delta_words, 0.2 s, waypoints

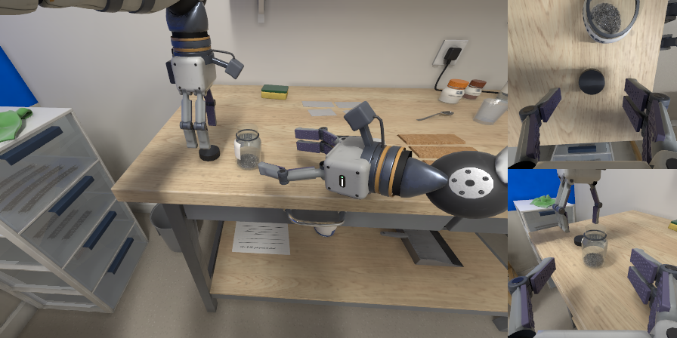R 53 210 303, -72 27 64, 66 -3 75, 101. L -103 217 397, 0 100 -1, -12 -1 -99, 88. Camera 1183, 0 63 78, 100 0 0

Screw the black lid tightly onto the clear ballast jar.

R left 2 down 6 away 3 tipnear 1 cw 3 tipleft 1 L left 1 down 5 ccw 1
